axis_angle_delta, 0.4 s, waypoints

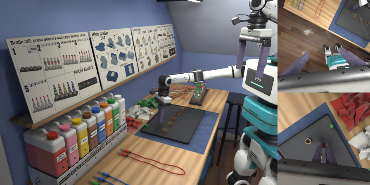R 611 -192 936, 9 2 -100, 26 -97 0, 14. L 330 173 1337, 0 0 -100, 0 -100 0, 128. Base. Camera 886 967 1548, -11 -93 -34, -99 12 0

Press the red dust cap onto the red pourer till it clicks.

right position: -0.3 -0.3 0.3; rotation: 0.09 0.33 -0.94 0.3; gripper: 0.7
left position: 0.0 0.0 0.0
base: 0.0 0.0 0.0
